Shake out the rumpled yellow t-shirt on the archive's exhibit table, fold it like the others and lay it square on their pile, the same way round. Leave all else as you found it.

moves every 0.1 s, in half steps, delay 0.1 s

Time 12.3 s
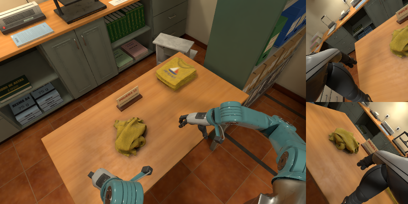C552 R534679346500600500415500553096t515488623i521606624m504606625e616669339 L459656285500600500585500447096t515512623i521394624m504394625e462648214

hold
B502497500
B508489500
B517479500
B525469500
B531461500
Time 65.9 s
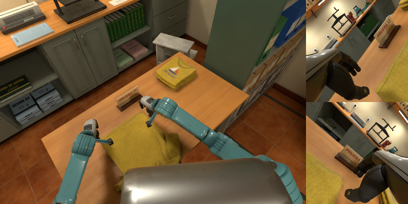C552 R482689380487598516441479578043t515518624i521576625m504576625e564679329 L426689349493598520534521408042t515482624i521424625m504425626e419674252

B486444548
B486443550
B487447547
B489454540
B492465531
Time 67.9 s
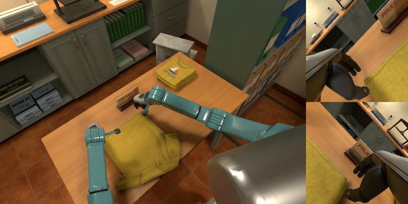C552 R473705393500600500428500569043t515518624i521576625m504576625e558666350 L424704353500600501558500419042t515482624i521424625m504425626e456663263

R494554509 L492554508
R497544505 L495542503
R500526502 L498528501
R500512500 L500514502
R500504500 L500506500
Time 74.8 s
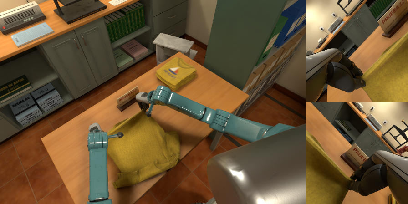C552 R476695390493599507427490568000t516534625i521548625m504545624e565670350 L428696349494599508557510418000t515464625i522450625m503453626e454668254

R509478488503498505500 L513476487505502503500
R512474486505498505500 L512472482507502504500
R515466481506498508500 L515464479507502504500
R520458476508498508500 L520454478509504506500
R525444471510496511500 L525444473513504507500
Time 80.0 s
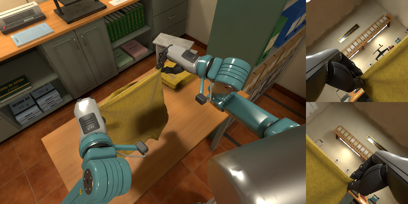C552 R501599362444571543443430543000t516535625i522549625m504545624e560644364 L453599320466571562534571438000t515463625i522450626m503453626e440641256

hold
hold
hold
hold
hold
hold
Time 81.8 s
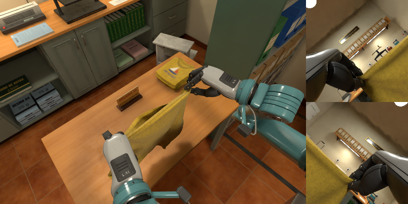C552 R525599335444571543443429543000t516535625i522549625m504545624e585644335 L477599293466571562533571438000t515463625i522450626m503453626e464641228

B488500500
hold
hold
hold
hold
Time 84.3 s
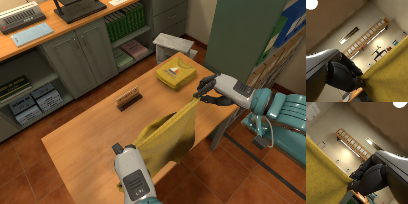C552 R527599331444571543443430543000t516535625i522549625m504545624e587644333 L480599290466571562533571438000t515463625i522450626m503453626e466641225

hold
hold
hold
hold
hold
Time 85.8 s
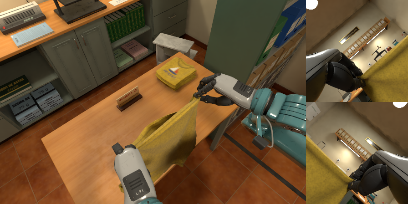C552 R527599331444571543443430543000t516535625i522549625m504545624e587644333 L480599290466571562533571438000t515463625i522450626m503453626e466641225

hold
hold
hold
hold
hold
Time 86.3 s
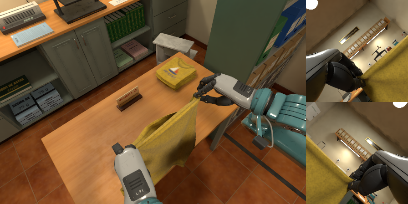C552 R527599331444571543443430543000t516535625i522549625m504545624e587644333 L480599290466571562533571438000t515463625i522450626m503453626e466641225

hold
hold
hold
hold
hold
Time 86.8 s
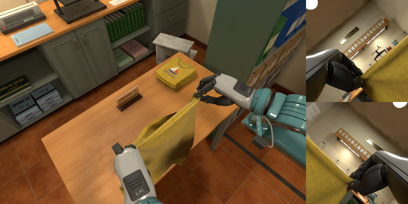C552 R527599331444571543443430543000t516535625i522549625m504545624e587644333 L480599290466571562533571438000t515463625i522450626m503453626e466641225

hold
hold
hold
hold
hold
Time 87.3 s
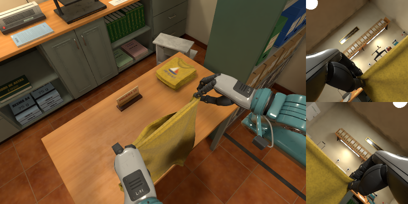C552 R527599331444571543443430543000t516535625i522549625m504545624e587644333 L480599290466571562533571438000t515463625i522450626m503453626e466641225

hold
hold
hold
hold
hold
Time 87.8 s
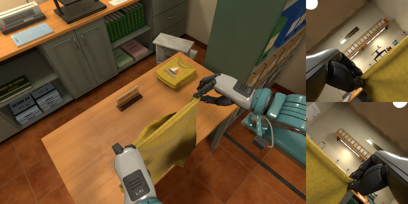C552 R527599331444571543443430543000t516535625i522549625m504545624e587644333 L480599290466571562533571438000t515463625i522450626m503453626e466641225

hold
hold
hold
hold
hold
hold
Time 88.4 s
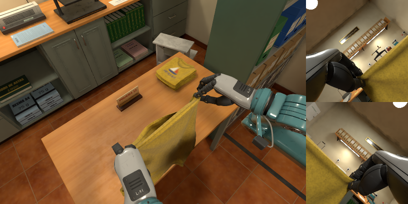C552 R527599331444571543443430543000t516535625i522549625m504545624e587644333 L480599290466571562533571438000t515463625i522450626m503453626e466641225

hold
hold
hold
hold
hold
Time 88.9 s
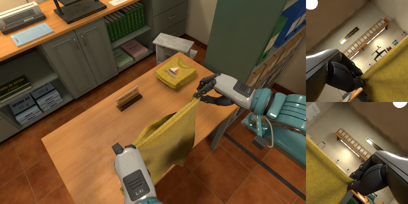C552 R527599331444571543443430543000t516535625i522549625m504545624e587644333 L480599290466571562533571438000t515463625i522450626m503453626e466641225

hold
hold
hold
hold
hold
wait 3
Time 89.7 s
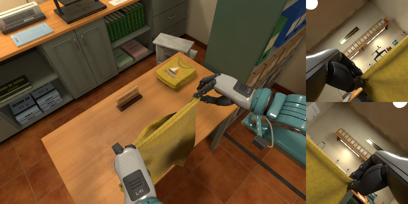C552 R527599331444571543443430543000t516535625i522549625m504545624e587644333 L480599290466571562533571438000t515463625i522450626m503453626e466641225

hold
hold
hold
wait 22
R503502503 L503500503
R509506506500500502500 L509502506500500502500
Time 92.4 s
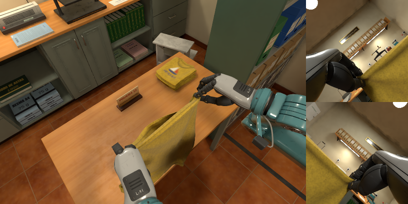C552 R528599331444571543443430543000t516535625i522549625m504545624e587645333 L480599290466571562533571438000t515463625i522450626m503453626e466641226

R511508507497500503500 L512502509497500503500
R511508507 L512502511
R512508509497500503500 L512502511498500501500
R515512514497500503500 L515504514497500503500
R519514517497500503500 L521502517497500505500
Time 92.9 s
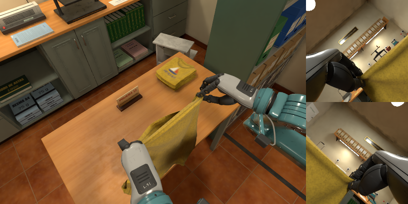C552 R531602334442570541446429545000t516535625i522549625m504545624e591649333 L483600293464571560531570436000t515463625i522450626m503453626e467639228

R522516520497500505500 L524500520497500505500
R525518523495500505500 L527498523495500505500
R529520525494500507500 L531500526494500507500
R532524528494500507500 L534502529494500507500
R536526529492500508500 L538506532494500507500
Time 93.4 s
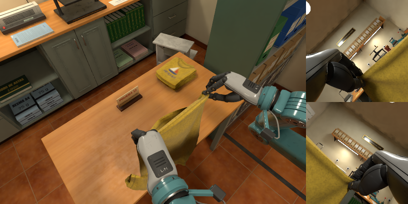C552 R537607340438569538449428548000t516535625i522549625m504545624e599657333 L490600299460572557528569433000t515463625i522450626m503453626e471635235

R538528530492500508500 L539506534494500509500e515470524
R540532532492500508500 L539506534492500508500e508458516
R542532531494502509500 L540504532492500508500e507452514
R543528529494502509500 L538504530494500509500e509454514
R539524528494500507500 L535502527494500507500e509454513
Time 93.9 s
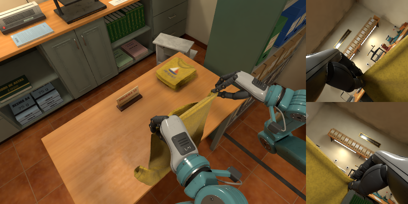C552 R548614347433566534455428553000t516535625i522549625m504545624e611670328 L500601307454572552523566429000t515463625i522450626m503453626e474625240

R531522526492500506500 L531500526494502507500e512454511
R525520523495500505500 L529500523495502505500e512456509
R522518520495500505500 L525502523495500505500e509460506
R518516519497500505500 L522502518497500505500e511466507
R515514516497500503500 L521500513497500503500e511472507
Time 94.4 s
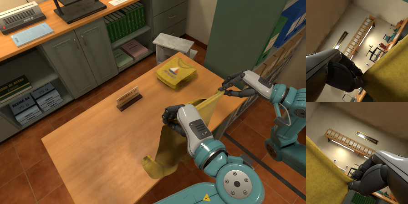C552 R555620354429564530459428556000t515535625i522549625m504545624e617676323 L508602313450572548520564425000t515463625i522450626m503453626e477614243

R512510511497500503500 L516500512498500501500e507478504
R510508509 L512500511498502501500e506480501
R509508506498500501500 L510502509497502503500e506482501
R509506506498500501500 L509502506e508482502
R507504506
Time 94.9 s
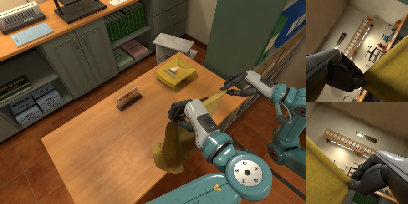C552 R557621355428563529460428557000t515535625i522549625m504545624e619678320 L510602316449572547518562424000t515463625i522450626m503453626e479609243

hold
L500500500
hold
hold
hold
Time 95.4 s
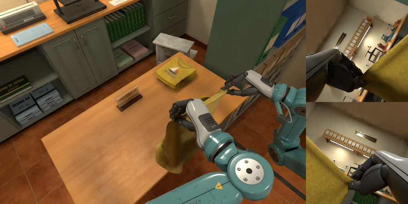C552 R557622356428563529460429558000t515535625i522549625m504545624e620679320 L511602316449572547518562424000t515463625i522450626m503453626e479609243

hold
hold
hold
hold
hold
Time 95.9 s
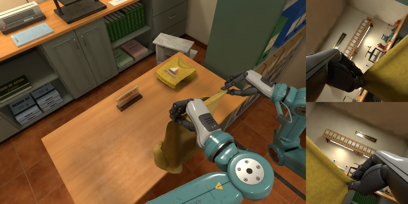C552 R557622356428563529460429558000t515535625i522549625m504545624e620679320 L511602316449572547518562424000t515463625i522450626m503453626e479609243

hold
hold
hold
hold
hold
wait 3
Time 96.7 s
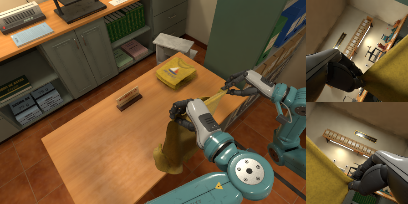C552 R557622356428563529460429558000t515535625i522549625m504545624e620679320 L511602316449572547518562424000t515463625i522450626m503453626e479609243

hold
hold
hold
hold
hold
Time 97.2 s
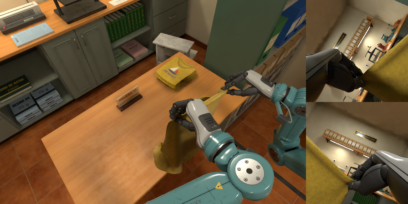C552 R557622356428563529460429558000t515535625i522549625m504545624e620679320 L511602316449572547518562424000t515463625i522450626m503453626e479609243

hold
hold
hold
hold
hold
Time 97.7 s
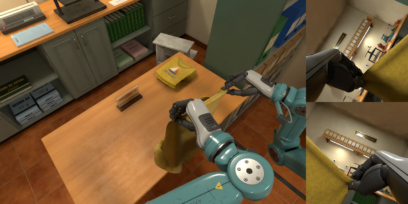C552 R557622356428563529460429558000t515535625i522549625m504545624e620679320 L511602316449572547518562424000t515463625i522450626m503453626e479609243

hold
hold
hold
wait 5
R500504500 L500504498e500494498
R500508498 L500508498e496490493
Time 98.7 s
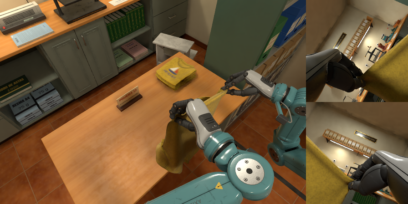C552 R557622356428563529460429558000t515535625i522549625m504545624e620679320 L511602316449572547518562424000t515463625i522450626m503453626e479609243

R500514498 L500512498e498488493
R501516496 L501512496e496492493
R499522494 L501518496e494496492
R499524494 L501524496e496494493
R499530494 L501530494e491490487
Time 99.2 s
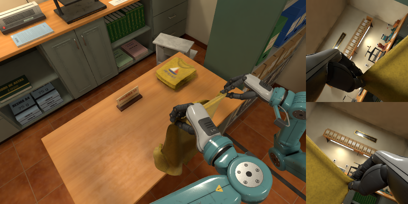C552 R557627355428563529460429558000t515535625i522549625m504545624e621683315 L511607315449572547518563424000t515463625i522450626m503453626e477607241

R499532496 L499532494e491486486
R498532493 L496530491e493486486
R496532493 L496532491e492498490
R491530494 L494530492
R489526495 L491526494500498500500
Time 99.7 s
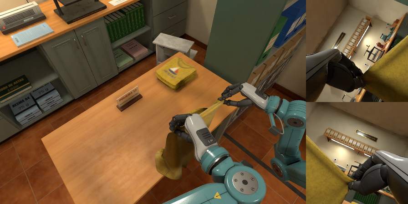C552 R556635353428563529460429558000t515535625i522549625m504545624e623689307 L510615313449572547518563424000t515463625i522450626m503453626e475606238

R489522495502498500500 L489522493500496500500
R486520499502494500500 L487520495500494500500
R481518504500492500500 L484518496500492498500
R474516506500492500500 L482516496500490498500
R467512509500492498500 L479514495500492498500
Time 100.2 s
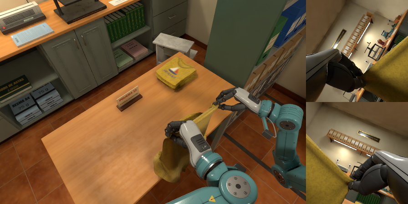C552 R552640353427563526458428555000t515535625i522549625m504545624e623691303 L507620312447572545523563426000t515463625i522450626m503453626e473609238

R463510510502492499500 L477516494502492500500
R463510510502492499500 L475516494502492500500
R463512508502492500500 L473516493500492498500
R462508505500492498500 L476514490500492498500
R462506503502492499500 L478514489502492499500
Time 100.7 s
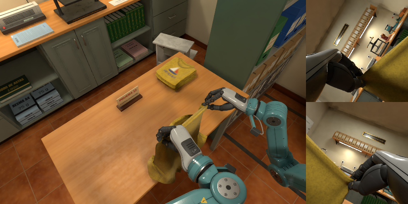C552 R542643355426564521453428551000t515535625i522549625m504545624e619690306 L500624310445572542529563428000t515463625i522450626m503453626e471612235

R465502500502492499500 L480514487502492499500
R466500496505492497500 L479514485503490497500e491502487
R465500494505492497500 L478514480505490497500e489504485
R465502494505490497500 L478514478505492497500
R467502492505490497500 L478516478505492495500
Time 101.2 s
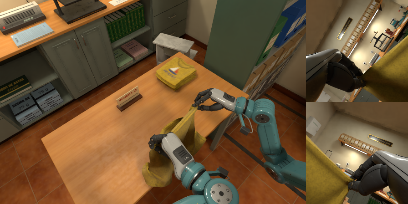C552 R532643354426565517446428544000t516535625i522549625m504545624e615687308 L494628305444572540536565433000t515463625i522450626m503453626e468614232

R467500492505492495500 L478514478505492495500
R465498490505494495500 L478512478505492497500
R465496490505494497500e474494506 L476514478505492497500
R468498488505494497500e474496504 L475514477505494497500
R468502486507494498500 L476512478505494495500
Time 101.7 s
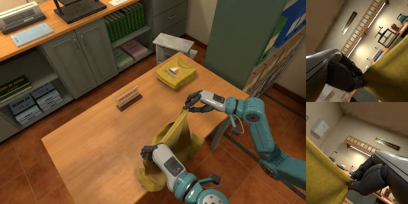C552 R524643351427567516442428538000t516535625i522549625m504545624e610685310 L489632300443572540542567439000t515463625i522450626m503453626e464618227

R470500487507494498500 L478512478505494495500
R472498489505496497500 L482512481507496498500
R476496490505496497500 L481512483504496499500
R480496489505496497500 L483510486503496497500e492504482
R486496490 L488508489503496497500e493502486
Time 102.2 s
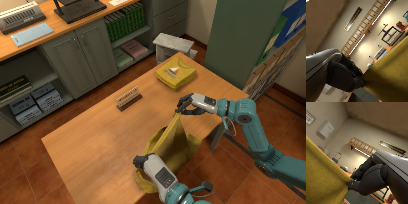C552 R517643348429568517438428532000t516535625i522549625m504545624e606684311 L484635295444572541547568443000t515463625i522450626m503453626e461621221

R489498493502498499500 L492508490e495502488
R491500496 L494506490502498500500
R493500496502498499500 L494502492502498499500
R495500497
L499500498
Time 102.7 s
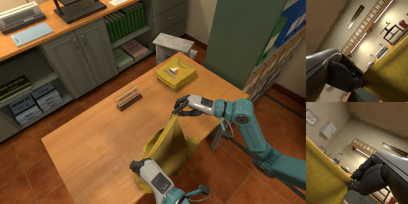C552 R514643347429569517437428529000t516535625i522549625m504545624e604683312 L482636293444572541548568445000t515463625i522450626m503452626e460622219

hold
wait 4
R500496502
R499492504502500499500 L500500500502500499500
R497486505505498497500 L500500502504498499500
R494482507505496495500 L500502502507498498500
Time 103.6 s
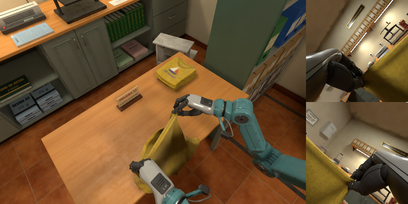C552 R514642347430569517437428529000t516535625i522549625m504545624e603682313 L482636293445572542549569446000t515463625i522450626m503452626e460622219

R493480511507496496500 L499504504507498496500
R493478513507496496500 L499504504509496496500
R491482512507496496500 L499506506509496496500
R493486513509496496500 L499508506509496496500
R493490511509496496500 L498508508507496496500
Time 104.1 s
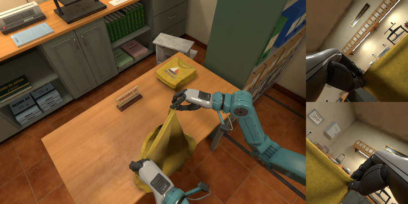C552 R512637350432571519433429522000t516535625i522549625m504545624e601676319 L482637294446571545553571453000t515463625i522450626m503452626e461625220

R495494511507498496500 L498506508507496496500
R497498512505498495500 L500508508507498496500
R500502510505500497500 L498510510
R500504510504500499500 L497514512502500499500
R500508510 L497516512502502499500
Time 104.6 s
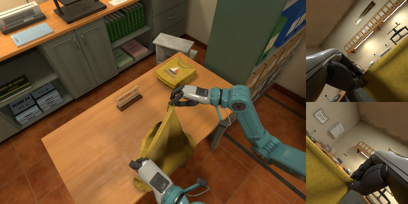C552 R511636353434572523430430516000t516535625i522549625m504545624e602674321 L481639297447570548556571458000t515463625i522450626m503452626e461628221

R502510511502500499500 L499516512
R502512509 L497516512502500499500
R502508507502502499500 L500514508
R501506504 L501510504
R500502502 L501504502502502500500
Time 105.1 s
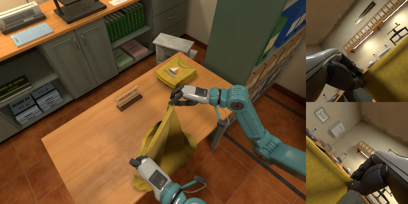C552 R512638356435572524430431516000t516535625i522549625m504545624e603675321 L481643299448570549557571459000t515463625i522450626m503452626e462630221

Le499494498
L500500500500500500500
R500500500
hold
hold
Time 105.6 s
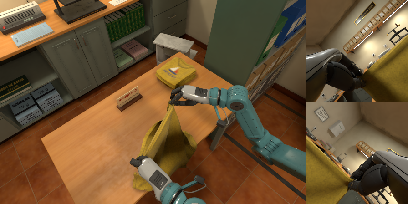C552 R512639356435572524430431516000t516535625i522549625m504545624e603675321 L481643300448569550556572459000t515463625i522450626m503452626e462630221

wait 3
R498504501 L495500503500502500500
R495508503498502501500 L490502506498502501500
R493514502496504501500 L486502509496504501500
R493518504495506503500 L483502512494506501500
R490524506493508502500 L476502515493508502500
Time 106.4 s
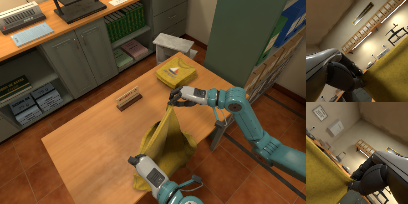C552 R510641356435572524431430519000t516535625i522549625m504545624e602676320 L478644301449571549555571455000t515463625i522450626m503452626e461629219

R487526509491510504500 L469504519493510504500
R486530509491512504500 L464508522491512504500
R485534511491512504500e495516478 L461510526489512504500e490486475
R483532510494512501500e500508490 L461510526491512502500
R483530512496512499500e497504495 L463512526494510499500
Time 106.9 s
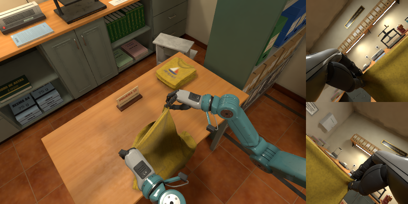C552 R507649359435572525435431531000t516535625i522549625m504545624e601680315 L469646307451573548547568444000t515463625i522450626m503452626e458627213

R482526514499512498500e491502494 L463516526497508497500
R482522514499510498500e492498498 L462520528499506498500
R482520516499510496500e496492507 L464524529499506498500
R482520516499510496500e492492506 L469526527499506498500
R481522518499510496500e492492506 L471526528499508498500
